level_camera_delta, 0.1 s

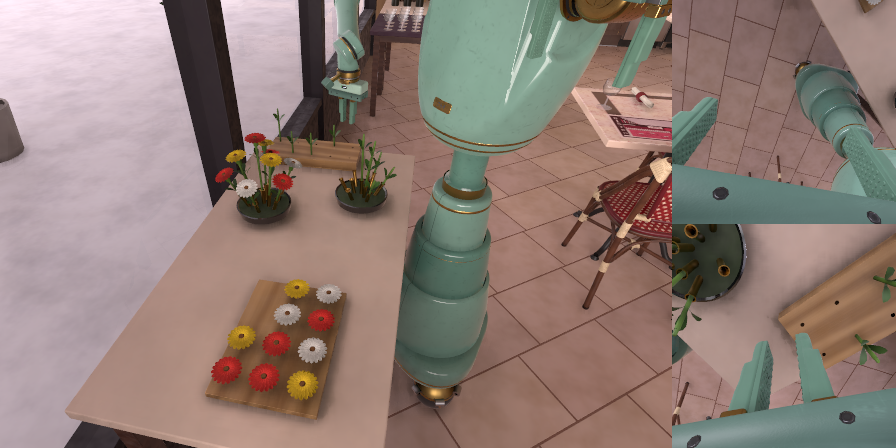R 36 543 1183, 0 100 0, -84 0 54, 22. L 295 158 507, 0 100 0, -49 0 87, 110. Base. Camera 1551, 0 63 77, 100 0 0

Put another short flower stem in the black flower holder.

R485520549500500500500 L500500500500500500500 B500500500
